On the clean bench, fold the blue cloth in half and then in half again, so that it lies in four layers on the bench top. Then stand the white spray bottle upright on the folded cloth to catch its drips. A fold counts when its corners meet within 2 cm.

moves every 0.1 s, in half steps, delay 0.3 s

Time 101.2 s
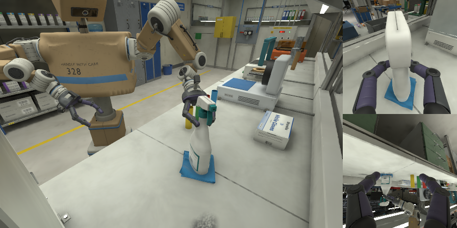C529 R415585396574567493511499599089t500447646i500552647e311529383 L524566354514538408401500485022t500519645i500481646e493492413

L499494504
hold
hold
hold
L496494505
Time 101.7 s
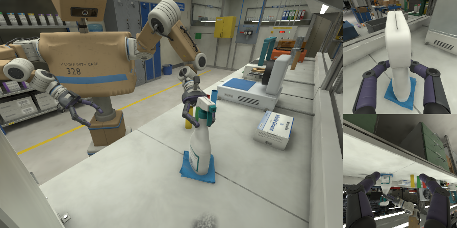C529 R415585396574567493511499599089t500447646i500552647e311529383 L524567354514538408401500485022t500519645i500481646e493493413

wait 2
L497496503e506504502
L497500503t500479491i500532485e509500505
Lt500495499i500508498
Lt500501500i500499500
Lt500503500i500497500
Lt500506500i500494500
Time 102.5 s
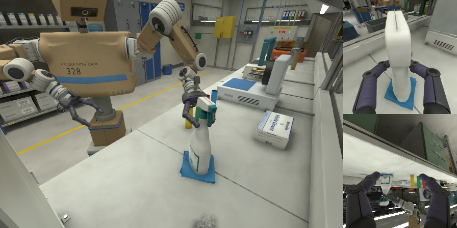C529 R415585396574567493511500599089t500447646i500552647e311529383 L524567354514537408401500485022t500519645i500481646e494492414

Lt500516500i500484500
Lt500515500
Lt500509500i500490500
Li500497500
hold
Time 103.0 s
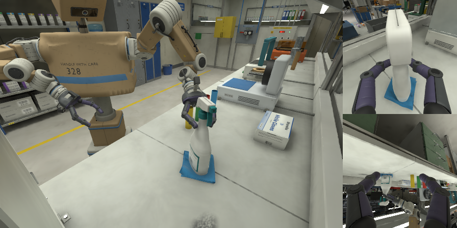C529 R415585396574567493511499599089t500447646i500552647e311529383 L524567354514538408401500485038t500528646i500473647e494492414

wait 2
L495488522t500502500i500498500e515490516
L492480540e533474539
L490474558e547466559
L488470566e553464574
L487468571e555464586
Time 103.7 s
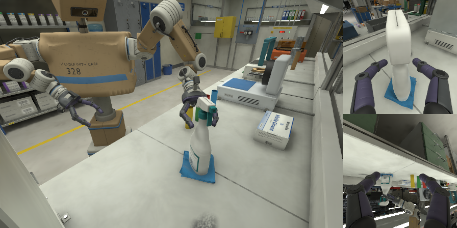C529 R415585396574567493510499599089t500447646i500552647e311529383 L524567356514538408401500485057t500537646i500464647e496491415

L486470569e548470591
L487476555e536478578
L490484539500502500500e523486559
L493490520e512494532
L496494507e502500510
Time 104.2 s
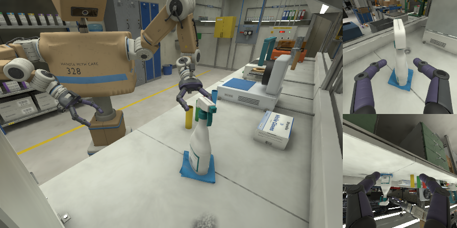C529 R415585396574567493510499599089t500447646i500552647e311529383 L522560373514537408401500485060t500539646i500462646e510481436

Le498500499
hold
hold
hold
hold
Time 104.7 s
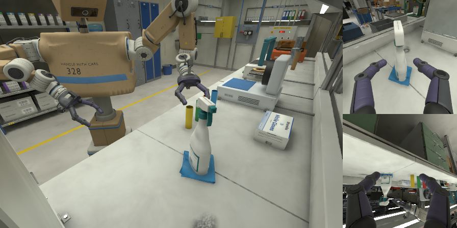C529 R415585396574567493511499599089t500447646i500552647e311529383 L521558377514537408401500485060t500539646i500462646e513479445

L499498504
hold
L497496503
hold
hold
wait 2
